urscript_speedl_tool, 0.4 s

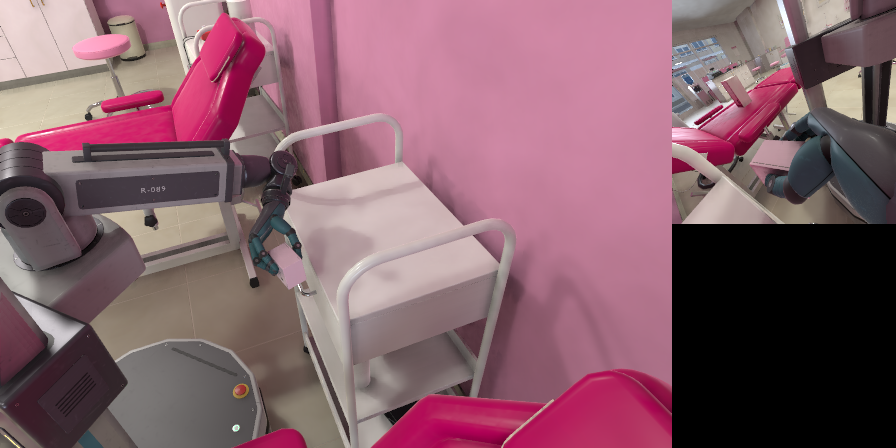R -150 640 666, 51 51 -69, -82 4 -57, 40, tips 15 16 122, 21 71 123, 4 71 123, -13 70 120, -28 70 108. Camera 1453, -4 63 77, 100 7 0

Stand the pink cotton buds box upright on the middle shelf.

speedl(in_tool([-0.217, 0.088, -0.019, 0.03, 0.09, -0.19]), a=5)
rq_move(187)
set_thumb([0.000, 0.000, 0.000])
set_index([0.000, 0.000, 0.000])
set_middle([0.000, 0.000, 0.000])
set_ring([0.000, 0.000, 0.000])
set_little([0.000, 0.000, 0.000])
